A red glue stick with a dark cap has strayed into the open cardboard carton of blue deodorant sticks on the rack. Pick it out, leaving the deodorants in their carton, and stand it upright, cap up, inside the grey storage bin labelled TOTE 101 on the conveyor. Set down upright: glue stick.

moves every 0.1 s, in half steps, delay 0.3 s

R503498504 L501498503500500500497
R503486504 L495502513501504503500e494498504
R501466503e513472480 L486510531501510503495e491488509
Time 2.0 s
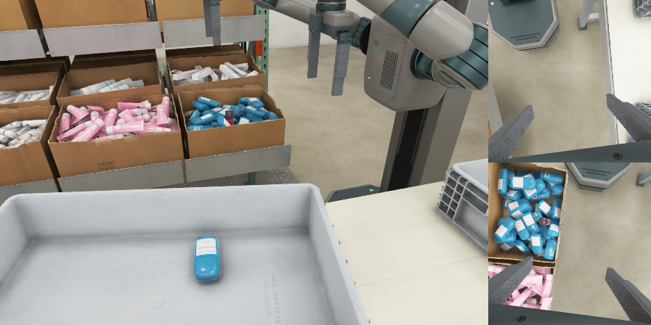C531 R471562561500600500526500403128e521531621 L547570464500600500525500403128e606541416

R501438503e528444467 L472518560503520508500e485472517
R502410505e545420451 L456526585503528511494e476454528
R504398506e555410436 L444534606504536513500e463458537
R504398506e562414422 L435542617505540516494e443476541
R503414504e560430414 L432546620507542517500e430498540
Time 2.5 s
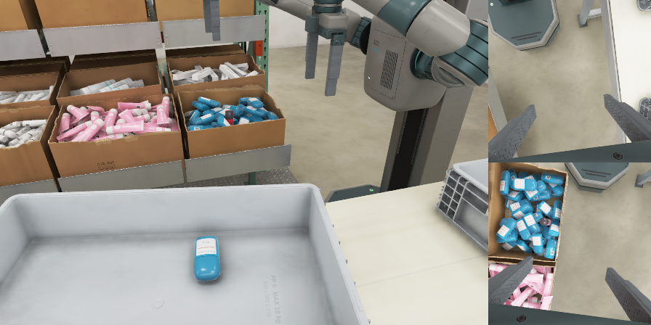C531 R471557561501600500525500403128e522528619 L544572469498600501519502402114e605539417

R500432500e552450412 L434546617507540517500e428512540
R501448498e543470416 L438542612508540515493e425518540
R503464499e528486436 L435542617507540517500e424522544
L434544624507544517494e418526550
L433548630507546517500e416532554
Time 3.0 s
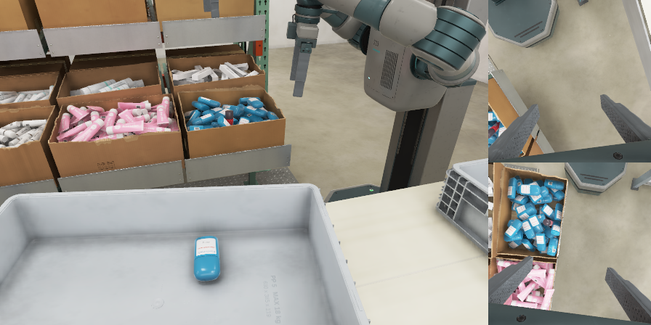C531 R471541561501600500526500403128e533512606 L532581490490599506493506400101e595535425

L436552634507546517494e417538556
L438554634507546517500e418544559
L441556634508546520494e421546563
L441554634508546520500e423546566
L441554634508546520494
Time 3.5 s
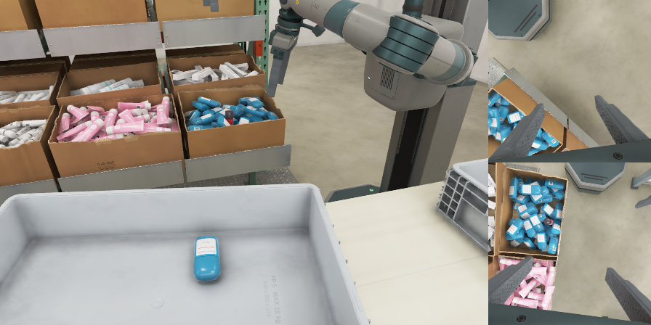C531 R471537561500600500526500403128e537509599 L519590514483597515464508407089e580539435

L439554633509546518500
L438556630509544518494
L435554631509544518500
L433550634508544520494e434558590
L432550634506546519500e437558596
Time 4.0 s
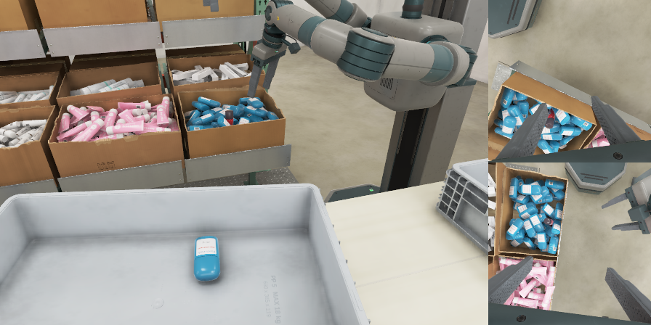C531 R471537561500600500526500403128e537509599 L508601540478594526436506423071e565547448

L432554634506544519494e443558599
R505500503 L435562631507544517500e448564601
L437568627507540517497
L443570617508536515500
L450572602506530514500
